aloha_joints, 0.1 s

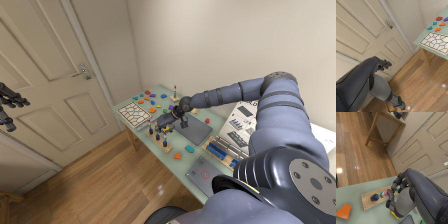R joints 102 66 -126 116 95 -30 -17, 457 -222 147, 0 0 -100, 52 86 0, 3, tips 18 34 106, 18 58 108, 7 45 65, -10 42 57, -21 41 52. L joints 77 37 -35 106 55 -115 42, 549 217 439, 0 0 -100, -100 0 0, 96, tips 15 12 123, 21 -106 124, 4 -106 125, -13 -107 122, -28 -104 102. Torso joints 752. Base. Head -31 44. Camera 121 -42 669, 62 -37 -69, -51 -86 0
[1.336, 0.641, -0.617, 1.856, 0.960, -2.001, 0.742, 1.00, 0.015, 0.012, 0.123, 0.021, -0.106, 0.124, 0.004, -0.106, 0.125, -0.013, -0.107, 0.122, -0.028, -0.104, 0.102, 1.782, 1.150, -2.196, 2.018, 1.656, -0.516, -0.302, 0.03, 0.018, 0.034, 0.106, 0.018, 0.058, 0.108, 0.007, 0.045, 0.065, -0.010, 0.042, 0.057, -0.021, 0.041, 0.052, 0.752, 0.000, 0.000, 0.000, -0.538, 0.759]

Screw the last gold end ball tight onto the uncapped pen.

[1.336, 0.640, -0.618, 1.857, 0.959, -2.001, 0.742, 1.00, 0.015, 0.012, 0.123, 0.021, -0.106, 0.124, 0.004, -0.106, 0.125, -0.013, -0.107, 0.122, -0.028, -0.104, 0.102, 1.804, 1.164, -2.233, 2.104, 1.241, -0.508, 0.268, 0.00, 0.018, 0.035, 0.105, 0.019, 0.054, 0.107, 0.007, 0.045, 0.065, -0.010, 0.043, 0.057, -0.021, 0.041, 0.052, 0.753, 0.000, 0.000, 0.000, -0.535, 0.760]
